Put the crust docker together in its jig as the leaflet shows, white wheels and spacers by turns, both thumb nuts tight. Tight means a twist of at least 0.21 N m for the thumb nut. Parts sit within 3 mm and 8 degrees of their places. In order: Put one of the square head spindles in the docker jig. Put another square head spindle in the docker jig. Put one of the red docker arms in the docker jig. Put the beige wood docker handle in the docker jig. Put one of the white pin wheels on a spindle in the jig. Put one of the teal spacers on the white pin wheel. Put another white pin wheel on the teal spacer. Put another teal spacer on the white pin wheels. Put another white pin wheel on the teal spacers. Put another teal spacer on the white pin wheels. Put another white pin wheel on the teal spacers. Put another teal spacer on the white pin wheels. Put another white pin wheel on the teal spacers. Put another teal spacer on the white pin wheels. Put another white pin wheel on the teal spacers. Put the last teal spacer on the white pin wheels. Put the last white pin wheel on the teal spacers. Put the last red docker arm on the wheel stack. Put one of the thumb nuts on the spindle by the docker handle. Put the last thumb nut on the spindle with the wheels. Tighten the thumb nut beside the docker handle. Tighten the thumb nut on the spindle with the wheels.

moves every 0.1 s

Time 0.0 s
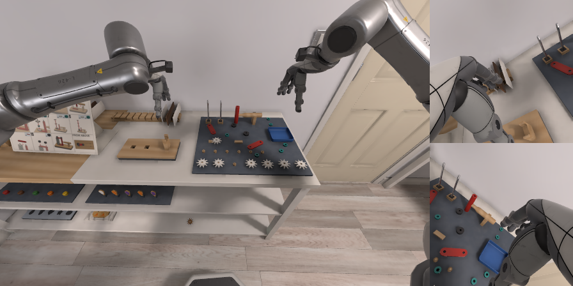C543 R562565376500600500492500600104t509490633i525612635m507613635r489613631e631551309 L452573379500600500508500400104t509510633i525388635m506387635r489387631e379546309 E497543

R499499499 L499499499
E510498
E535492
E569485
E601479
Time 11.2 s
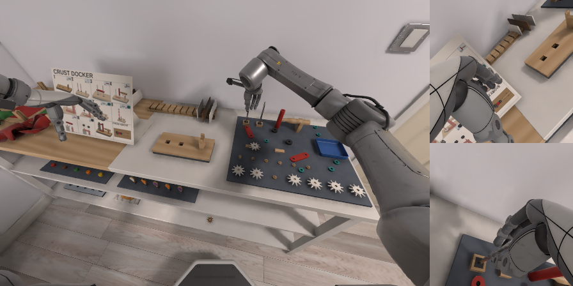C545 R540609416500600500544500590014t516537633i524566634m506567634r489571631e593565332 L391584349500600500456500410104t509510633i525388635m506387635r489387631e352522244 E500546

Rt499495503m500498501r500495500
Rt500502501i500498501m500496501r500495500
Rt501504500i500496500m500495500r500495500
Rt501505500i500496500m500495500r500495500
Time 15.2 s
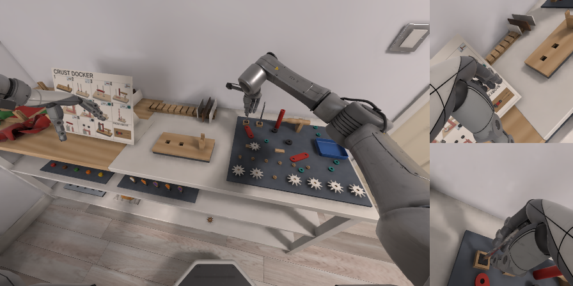C545 R540613416500600500544499590012t516536634i525563636m507564635r489565631e593567332 L391584349500600500456500410104t509510633i525388635m506387635r489387631e352522244 E500546

Ri499502501
Ri499502500
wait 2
R502501499
R502502499t500499500i500503500m500502500r500502500
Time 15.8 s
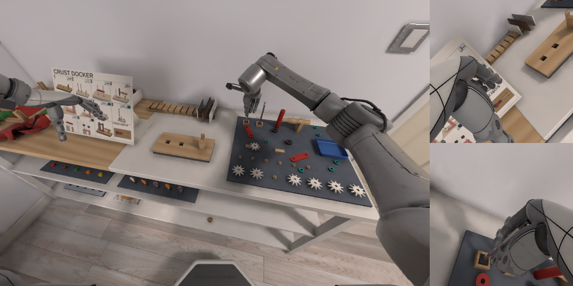C545 R540613415500600501544499590013t516536634i525564635m507565635r489565631e593567331 L391584349500600500456500410104t509510633i525388635m506387635r489387631e352522244 E500546

R502503499t500497500i500505500m500504500r500503500
R502503499t500499500m500503500r500501500
R502503499t499496500i499508501m500506501r500504500
Rt499496500i499508501m500506501
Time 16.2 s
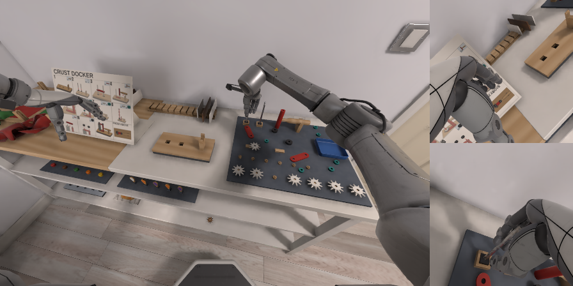C545 R540614416500600500544500590019t516534634i525569635m506568635r489568631e593568331 L391584349500600500456500410104t509510633i525388635m506387635r489387631e352522244 E500546

hold
Ri500499500m500501500
Ri501497500m500498500
hold
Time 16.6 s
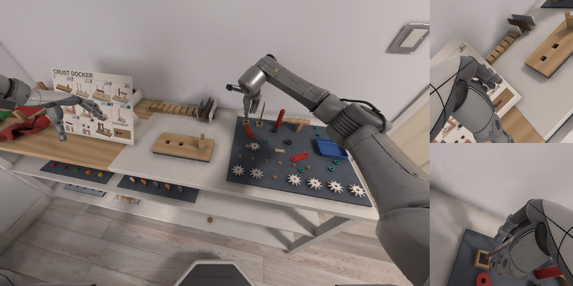C545 R540614415500600500544500590026t515530634i524572636m506572636r489571631e593568331 L391584349500600500456500410104t509510633i525388635m506387635r489387631e352522244 E500546

hold
hold
R501496499t500499500i500501500m500501500r500502500
R501491500e497500501
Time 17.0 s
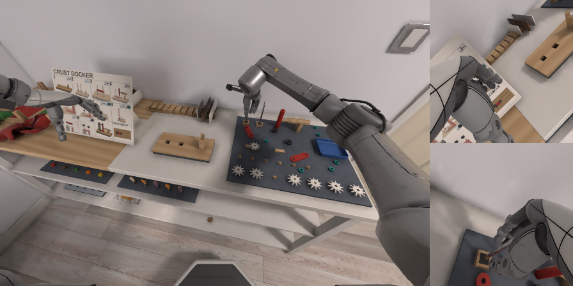C546 R540614415500600500544500590025t515530634i525571636m506571636r489571631e593568331 L391584349500600500456500410104t509510633i525388635m506387635r489387631e352522244 E500546

R501483500t499496500i500504500m500505500r500505500
R501477500t500499500i500500499m500501500r500501500
R502471500t499497500i500503500m500504500r500503500
R503470499t500499500i500501500m500500499r500500499
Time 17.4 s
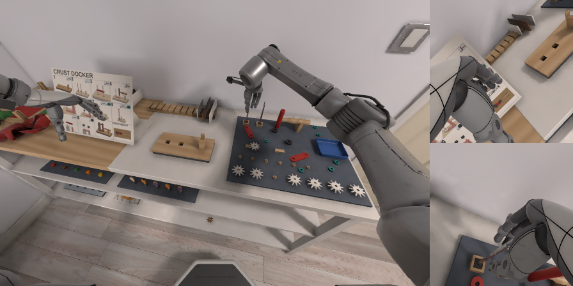C545 R540606416500600500544500590030t515528634i525573635m506574636r489574632e593564332 L391584349500600500456500410104t509510633i525388635m506387635r489387631e352522244 E500546

R503472499t499496500i500504501m500504500r500504500
R502477500t500499500i500501500m500501500r500501500
R501484500t499497500i500503500m500504500r500504500
R501490499t499494500i500506500m500506500r500506500
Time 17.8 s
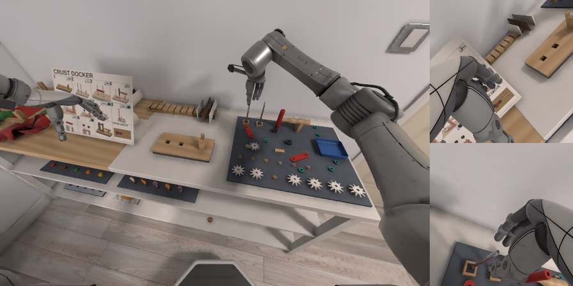C545 R540596416500600500544500590035t514525634i525576636m506577635r489577631e593558333 L391584349500600500456500410104t509510633i525388635m506387635r489387631e352522244 E500546

R501495499t499491500i500509500m500509500r500509500
Rt498490500i500511500m500510500r500510500
R501499499
hold
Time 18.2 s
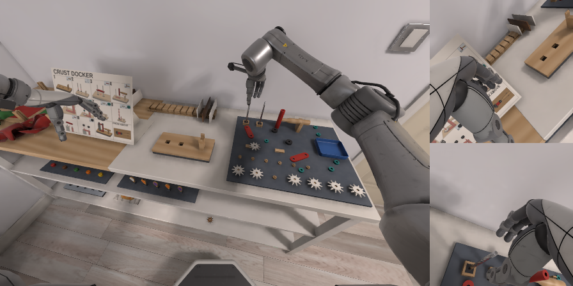C545 R541595416500600500544500590057t513515635i525588636m506588635r489588631e593558333 L391584349500600500456500410104t509510633i525388635m506387635r489387631e352522244 E500546

hold
hold
Rt500497500i499503501m500495498r500499500
Rt498490501i496511501m499480488r499483495
Rt497482500i494518500m499466470r499460475
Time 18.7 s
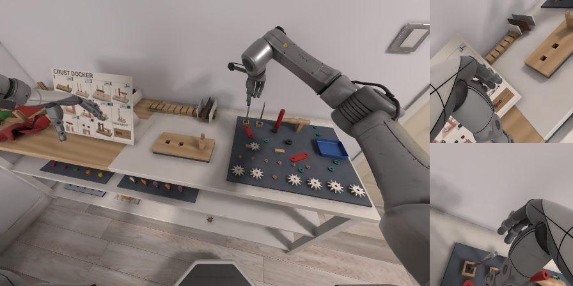C545 R541595416500600500544500590061t512510635i524593637m506581632r488585630e593558333 L391584349500600500456500410104t509510633i525388635m506387635r489387631e352522244 E500546

Rt497480498i494516498m500465457r500458454
Ri495512497m501479459r504473451
Rt499493498r503492469
Rm501499490r500498488
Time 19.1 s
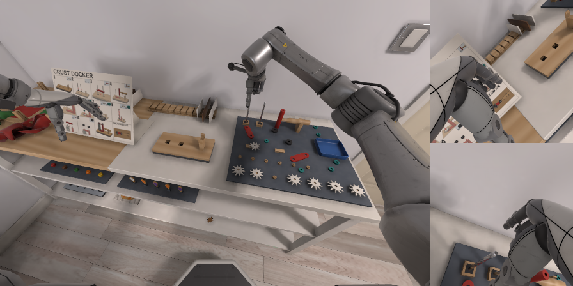C545 R541595416500600500544500590073t509491633i517612634m507547582r490543577e593558333 L391584349500600500456500410104t509510633i525388635m506387635r489387631e352522244 E500546

Rm500500497r500500494
Rr499501495
hold
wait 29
Rt501504501i500495501
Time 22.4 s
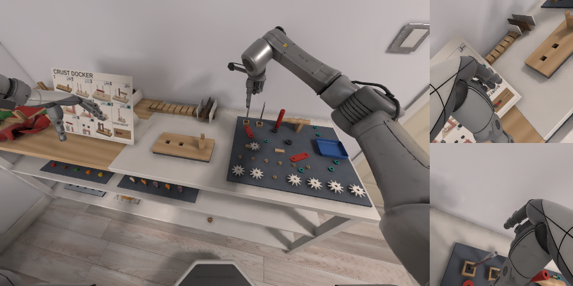C545 R541595416500600500544500590073t509490633i517612634m506547581r489544571e593558333 L391584349500600500456500410104t509510633i525388635m506387635r489387631e352522244 E500546

R501500499t501509502i500490503m500500499
R501501499t501521503i500478504m500500497r500500498
R501503499t500503500i499496500m500501500r501500500
R501504499t500501499i499499498m500500501r500500501
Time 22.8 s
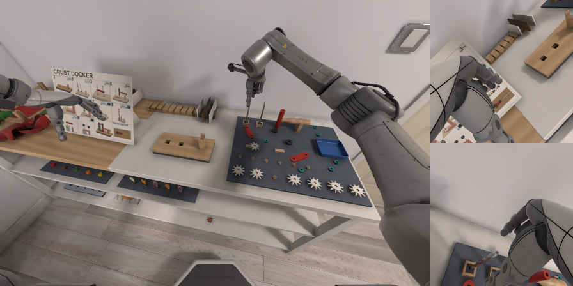C545 R541596416500600500544500590054t511503635i516597637m506547579r489543570e593558333 L391584349500600500456500410104t509510633i525388635m506387635r489387631e352522244 E500546

R501505499t500499499i500502498
R501505499t501506499i500494499
R501506499t501509500i500495500
R501506498t502510500i500494500e497509500
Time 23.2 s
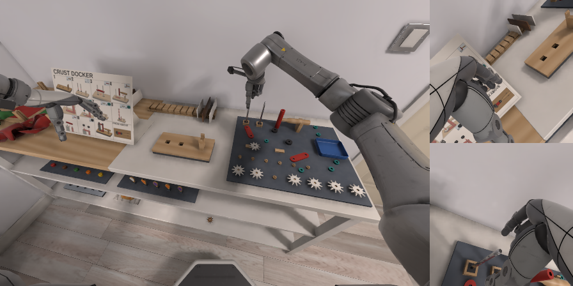C545 R541599416500600500544500590047t512508634i516595635m506547580r489544572e593559333 L391584349500600500456500410104t509510633i525388635m506387635r489387631e352522244 E500546

R501506498t502510500i500494500
R501505499t502510500i500491500
R501504499t502509500i500490500
R501503499t501508500i500489500
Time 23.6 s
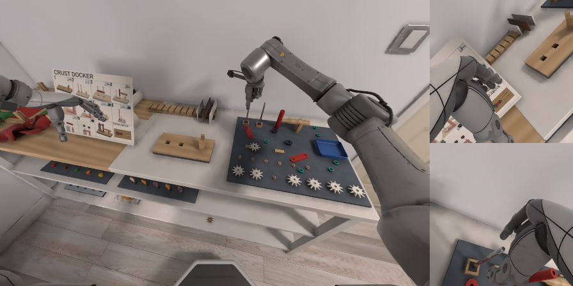C545 R541602416500600500544500590030t513519634i516584635m506547580r489544572e592562332 L391585349500600500456500410104t509510633i525388635m506387635r489387631e352522244 E500546

R501502499t501507500i500494500
Rt501505500i500495500
Rt500501500i500496500
Rt500502500i500495500
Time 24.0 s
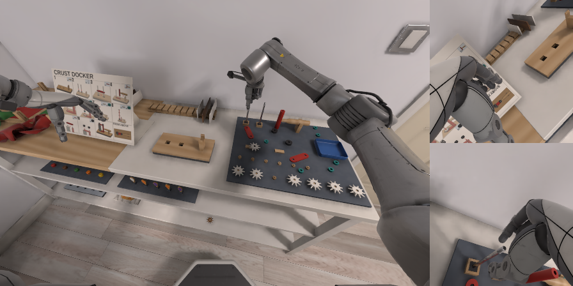C545 R541602416500600500544500590022t514524634i516578636m507547580r489544572e592563332 L391585349500600500456500410104t509510633i525388635m506387635r489387631e352522244 E500546

R500500499t501503500i500495500
Rt501504500i500494500
Rt501504500
Ri500497499
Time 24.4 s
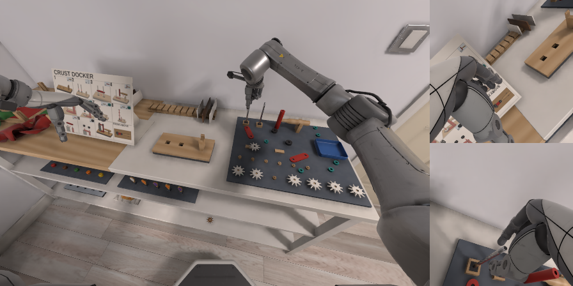C545 R540603416500600500544500590016t515528634i517572636m507547580r489544572e592563332 L391585349500600500456500410104t509510633i525388635m506387635r489387631e352522244 E500546

Rt501512497i501488496m500500498r500500498
Rt500501500i499499500m500501500r500500499
Rt500502500i500499500
Rt500508498i501493498m500500499r500500499
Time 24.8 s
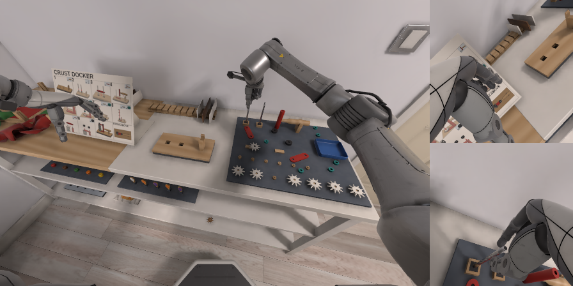C545 R540603416500600500544500590009t516533634i517568635m507547580r489544570e592563332 L391585349500600500456500410104t509510633i525388635m506387635r489387631e352522244 E500546

Rt500498501i500502501m500500501r500500501
hold
Rm500500501
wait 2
Rt501505500i500496500
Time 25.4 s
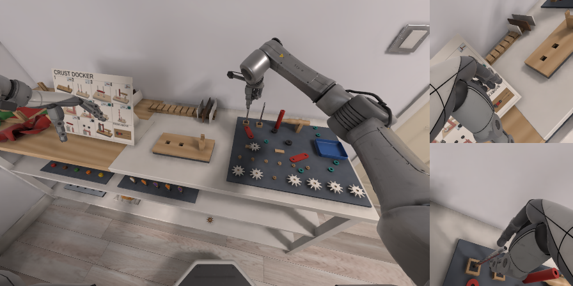C545 R540603416500600500544500590012t515531634i517570636m507547580r489544571e592563332 L391585349500600500456500410104t509510633i525388635m506387635r489387631e352522244 E500546

Rt501506500i500494500
Rt501506500i500494500
Rt501505500i501494500
Rt501505500i501494500
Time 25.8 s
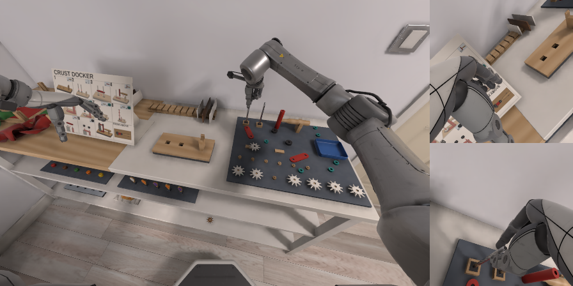C545 R540602416500600500544500590002t516537635i517563636m507547580r489544571e592563332 L391585349500600500456500410104t509510633i525388635m506387635r489387631e352522244 E500546

Rt501505500i501494500
Rt500503500i500494500
Rt501506498i501493497r500500499
Rt501513495i502487494m500500497r500500497
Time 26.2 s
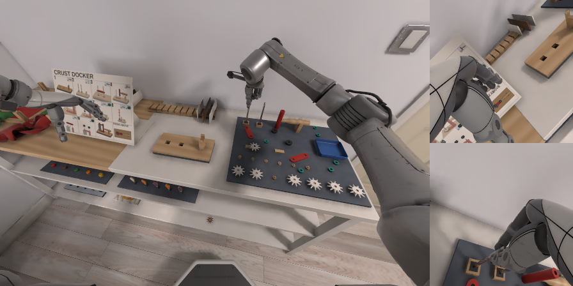C545 R540602416500600500544500590000t517539635i517559636m507547580r489544571e592563332 L391585349500600500456500410104t509510633i525388635m506387635r489387631e352522244 E500546

Rt502519492i503483492
Rt502518493m500500496r500500497
Rt501517494m500500497r500500497
Rt501517494m500500497r500500497
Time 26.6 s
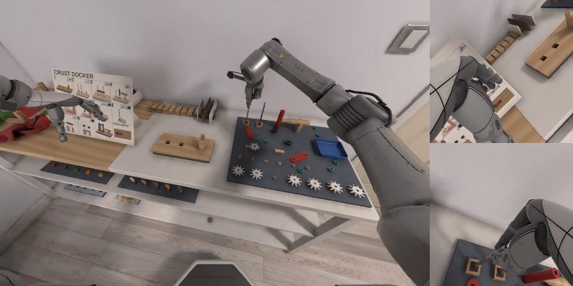C546 R540603416500600500544500590000t517541634i517559635m507547576r489544567e592563332 L391585349500600500456500410104t509510633i525388635m506387635r489387631e352522244 E500546

Rt501517494m500500497r500500497
Rt501517494m500500497r500501497
R501498499t501517494m500500497r500501497
R501495498t501517494m500500497r500501497
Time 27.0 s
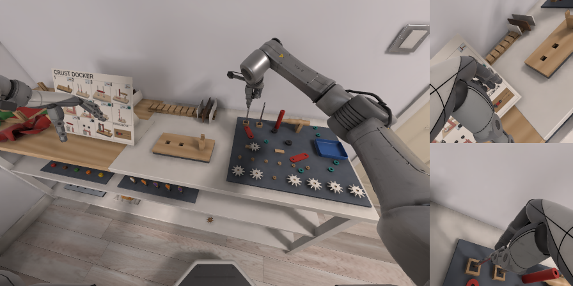C546 R540602416500600500544500590000t517541634i517559635m507547572r489544563e592563332 L391585349500600500456500410104t509510633i525388635m506387635r489387631e352522244 E500546

R501491498t501517494m500500497r500501497
R501487498t501517494m500500497
R502483499t501517494m500501497r500501499
R501479499t501517494r500501499
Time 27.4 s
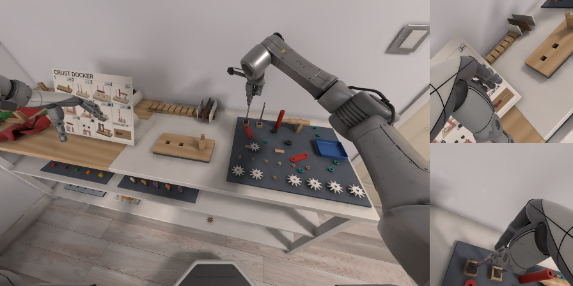C546 R540598416500600500544499590000t517541634i517559635m507548569r489546561e592560332 L391585349500600500456500410104t509510633i525388635m506387635r489387631e352522244 E500546

R497476497t501517494
R490475494t501517494
R481478491t501517494
R470487487t501517494
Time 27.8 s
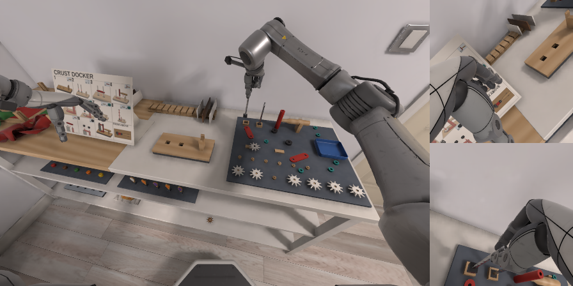C545 R536589414500600501544499590000t517541634i518559635m507549568r489546560e590555334 L391585349500600500456500410104t509510633i525388635m506387635r489387631e351522244 E500546

R463495484t501517494
R459499482t501517494e476491508
R458499482t501517494
R459499481t501517494e472487507
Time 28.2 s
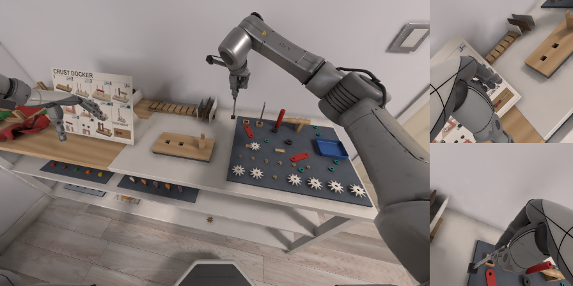C546 R520587408501600501544499590000t517541634i518559635m507549568r489546560e581550336 L391584349500600500456500410104t509510633i525388635m506387635r489387631e352522244 E500546

R458499481t501517494 Le500497503
R458499482t501517494
R457499482t501517494e467488504
R458500481t501517494
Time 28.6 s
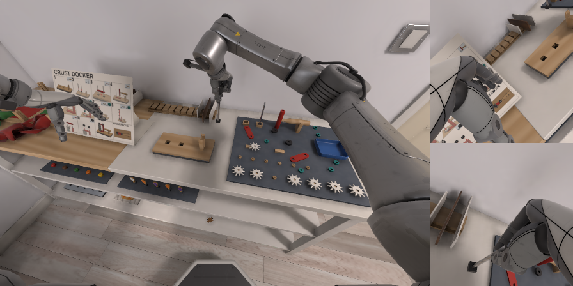C545 R501588400500600500544499590000t517541634i518559635m507549568r489546560e569547338 L391585349500600500456500410104t509510633i525388635m506387635r489387631e352522244 E500546

R458497481t501517494
R459499481t501517494
R459499481t501517494e462489499
R459499481t501517494
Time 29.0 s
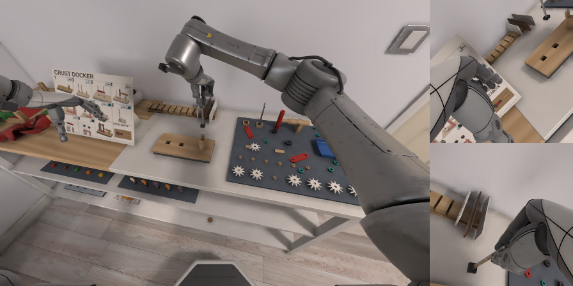C545 R484588392501600500544499590000t517541634i518559635m507549568r489546560e555543338 L392585349500600500456500410104t509510633i525388635m506387635r489387631e352522244 E500546

R458498481500501500500t501517494
R458498482t501517494e458491493
R459498482t501517494e457484491
R461498483500500501500t501517494e460483489
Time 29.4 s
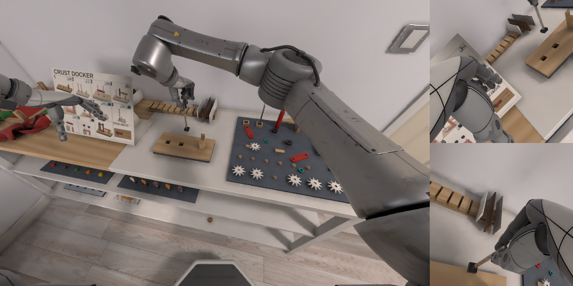C546 R466588385501600500545499589000t517541634i518559635m507549568r489546560e538538335 L392585349500600500456500410104t509510633i525388635m506387635r489387631e352522244 E500546

R464498484t501517494
R468498485t501517494
R471500487t501517494
R475503488t501517494
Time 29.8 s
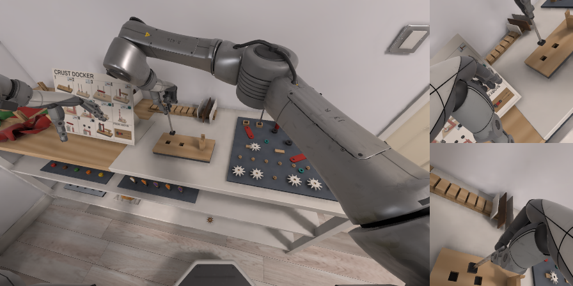C545 R452588379500600500545500589000t517541634i518559635m507549568r489546560e524535331 L392585349500600500456500410104t509510633i525388635m506387635r489387631e352522244 E500546

R482508491t501517494
R489512494t501517494
R495514496t500517494
R499513497t500517494
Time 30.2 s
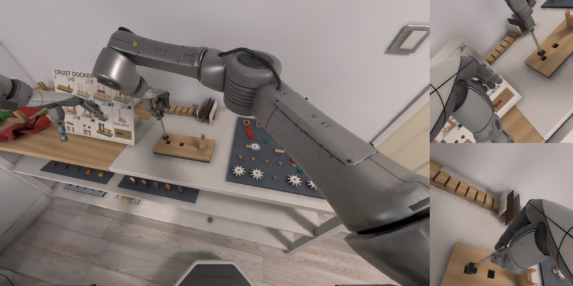C545 R446593376500600500545500589000t517541634i518559635m507549568r489546560e518538328 L392585349500600500456500410104t509510633i525388635m506387635r489387631e352522244 E500546

R501510498t500517494
R501507498t500517494
Rt500517494
R501500499t500517494
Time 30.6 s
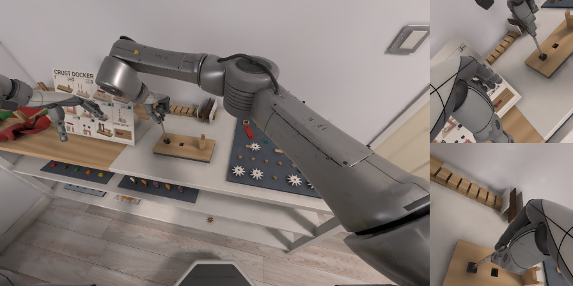C545 R445596376500600500545500589000t517541634i518559635m507549568r489546560e518540329 L392585349500600500456500410104t509510633i525388635m506387635r489387631e352522244 E500546

Rt500517494
R502499499t500517494
Rt500517494
Rt500517494
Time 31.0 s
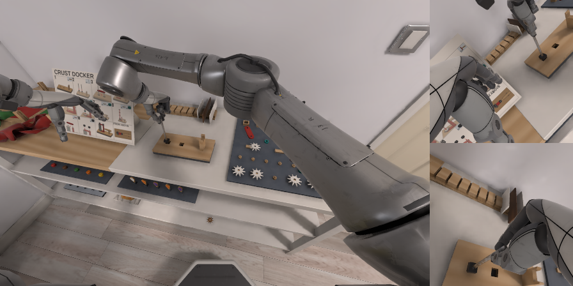C545 R446597376500600500545500589000t517541634i518559635m507549568r489546560e518540329 L392585349500600500456500410104t509510633i525388635m506387635r489387631e352522244 E500546

Rt500517494
R501500498501501499500t500517494
R501501498t500517494
R501502498501502499500t500517494
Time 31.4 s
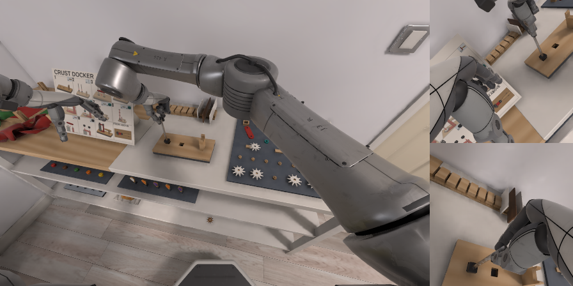C545 R445597376501600501546499589000t517541634i518559635m507549568r489546560e518540328 L392585349500600500456500410104t509510633i525388635m506387635r489387631e352522244 E500546

R502502499501502499500t500517494
R502502499502502499500t500517494e493499496
Rt500517494
R501500499501501500500t500517494e494495496
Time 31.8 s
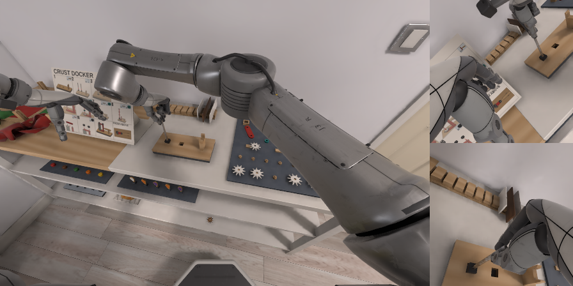C545 R446597376502600503548496588000t517541634i518559635m507549568r489546560e516539328 L392584349500600500456500410104t509510633i525388635m506387635r489387631e352522244 E500546

R501499499500501500500t500517494
Rt500517494
Rt500517494
Rt500517494
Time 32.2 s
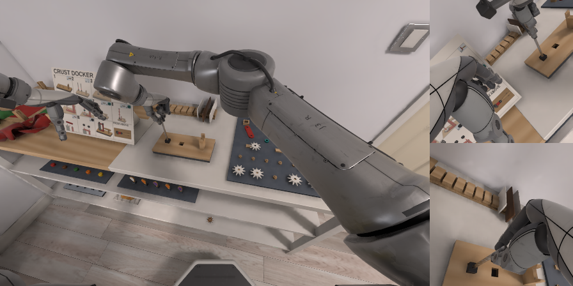C545 R446597376503600503549496587000t517541634i518559635m507549568r489546560e516537327 L392584349500600500456500410104t509510633i525388635m506387635r489387631e352522244 E500546

Rt500517494
Rt500517494
R501500499t500517494
Rt500517494e495498498
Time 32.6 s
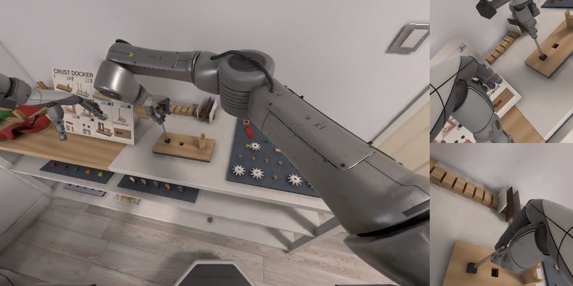C545 R446598376503600503549497587000t517541634i518559635m507549568r489546560e516537327 L392584349500600500456500410104t509510633i525388635m506387635r489387631e352522244 E500546

R501501499t500517494
R501502498t500517494e495497497
R502504498t500517494
R502502499t500517494
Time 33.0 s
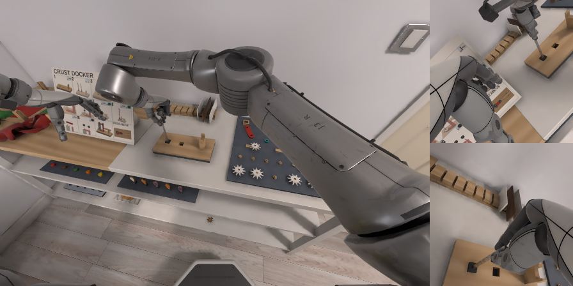C545 R446599376503600503549496587000t517541634i518559635m507549568r489546560e515536327 L392584349500600500456500410104t509510633i525388635m506387635r489387631e352522244 E500546

R501502499t500517494
R501503499t500517494
R501503499t500517494
Rt500517494
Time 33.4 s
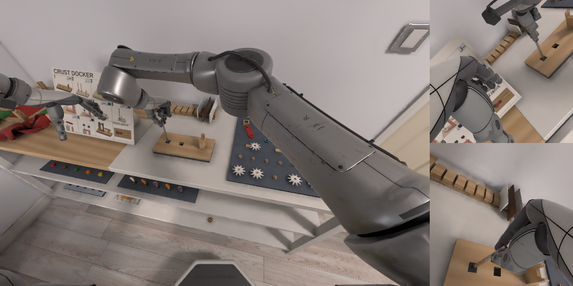C545 R446601376503600503549496587000t517541634i518559635m507549568r489546560e515537327 L392584349500600500456500410104t509510633i525388635m506387635r489387631e352522244 E500546

R501501498t500517494
Rt500517494
Rt500517494
Rt500517494
Rt500517494
Rt500509497i502491497
Rt500499500i500499500
Ri500501500
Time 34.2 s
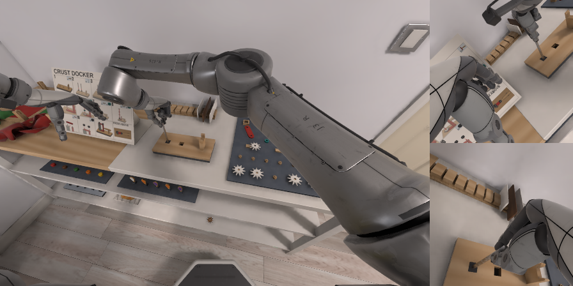C545 R446601376503600503549496587000t517539634i518560636m507549568r489546560e515537327 L392584349500600500456500410104t509510633i525388635m506387635r489387631e352522244 E500546

hold
Rt500500499i500501500
Rt500499500i500501500
Rt499495500i499505500m500500501r500500501
Rt499491500i499510499m500501504r500498505
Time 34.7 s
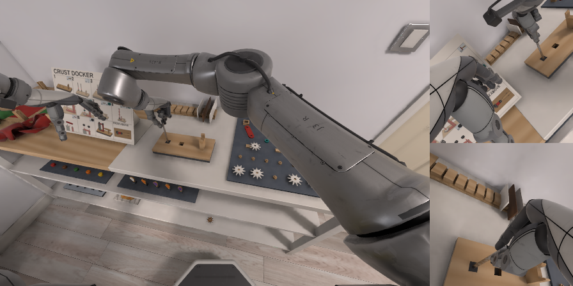C545 R446601376503600503549496587002t516537634i517562636m507549568r489546560e515537327 L392584349500600500456500410104t509510633i525388635m506387635r489387631e352522244 E500546

Rt498489500i499512500m500498507r500497507
Ri499510500m500499505r500497507
Rm500499507r500499506
Rm500500506r500500504
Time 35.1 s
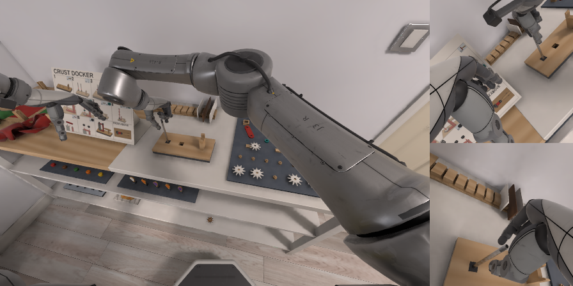C545 R446601376503600503549496587018t515527634i516574635m507547575r489543568e515537327 L392584349500600500456500410104t509510633i525388635m506387635r489387631e352522244 E500546

Rm500499504
Rm500500502r500500502
hold
hold
R502495499
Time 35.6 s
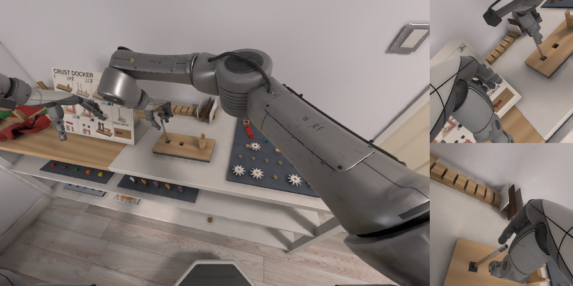C545 R446601376503600503549496587019t515526634i516575635m507547579r489543572e515537327 L392584349500600500456500410104t509510633i525388635m506387635r489387631e352522244 E500546

R502491499
R502484499
R502479499499499501500
R504472500498499502500
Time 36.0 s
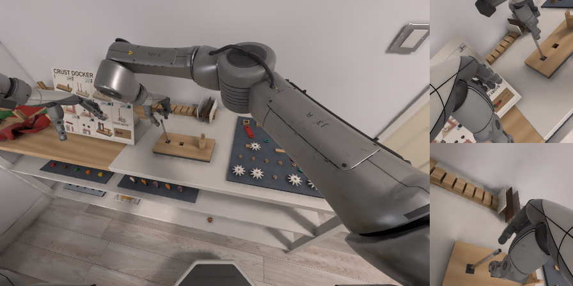C545 R446596376502600502548497588019t515526634i516575635m507547579r489543572e516534327 L392584349500600500456500410104t509510633i525388635m506387635r489387631e352522244 E500546

R509469501498499502500
R523475506499499501500
R538486510
R548494514 L502499499
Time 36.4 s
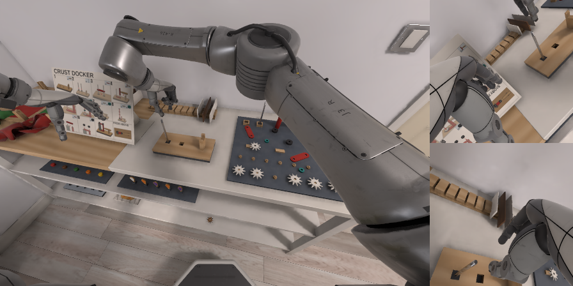C545 R454586379500600501547499588019t515526634i516575635m507547580r489543572e526528330 L392584349501600500456500410104t509510633i525388635m506387635r489387631e352522244 E500546

R552497515499499500500
R552498515
R552499514
R552499514
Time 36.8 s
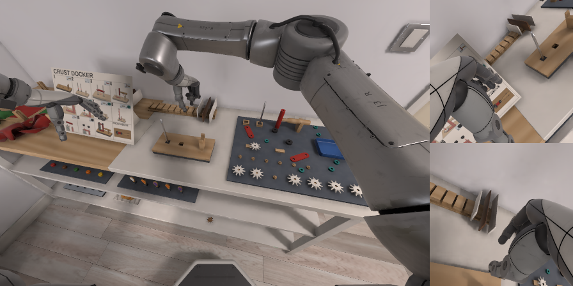C545 R475586386500600500546500589019t515526634i516575635m507547580r489543572e546526335 L392584349500600500456500410104t509510633i525388635m506387635r489387631e352522244 E500546

R553499514
R552499514
R552499514500499500500
R552499514
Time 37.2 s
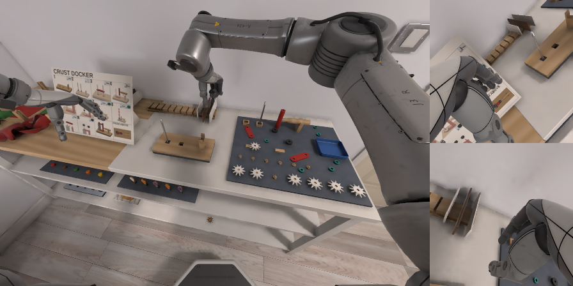C545 R497586392500600500546500589019t515526634i516575635m507547580r489543572e565525335 L392584349501600500456500410104t509510633i525388635m506387635r489387631e352522244 E500546

R552498515e540505497
R551498515
R552499515
R553500515
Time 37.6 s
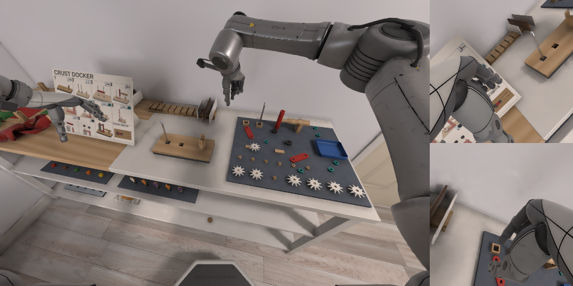C545 R518587399500600500545500589019t515526634i516575635m507547580r489543572e583527333 L391585349500600500456500410104t509510633i525388635m506387635r489387631e352522244 E500546

R552498515500499500500
R552498515
R553499515
R552499515
